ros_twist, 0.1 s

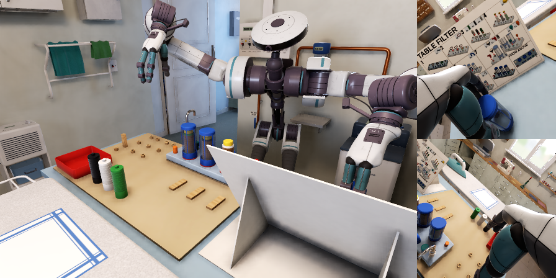R 576 -386 328, 0 0 -100, 100 0 0, 119, tips 21 -13 152, 30 130 154, 6 130 155. L 822 311 113, 0 0 -100, -96 29 0, 73, tips 21 -11 153, 30 -104 155, 5 -104 155. Base. Camera 1444 192 479, -85 -36 -38, -38 92 -2

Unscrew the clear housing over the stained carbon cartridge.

right_twist: {linear: {x: 0.007, y: -0.014, z: 0.000}, angular: {x: 0.00, y: 0.00, z: 0.00}}
right_gripper: {position: 0.119}
right_thumb: {thumb_x: 0.000, thumb_y: 0.000, thumb_z: 0.000}
right_index: {index_x: 0.000, index_y: 0.000, index_z: 0.000}
right_middle: {middle_x: 0.000, middle_y: 0.000, middle_z: 0.000}
left_twist: {linear: {x: 0.004, y: -0.003, z: 0.035}, angular: {x: 0.00, y: 0.00, z: 0.00}}
left_gripper: {position: 0.073}
left_thumb: {thumb_x: 0.000, thumb_y: 0.000, thumb_z: 0.000}
left_index: {index_x: 0.000, index_y: 0.000, index_z: 0.000}
left_middle: {middle_x: 0.000, middle_y: 0.000, middle_z: 0.000}
cmd_vel: {linear: {x: 0.000, y: 0.000}, angular: {z: 0.00}}
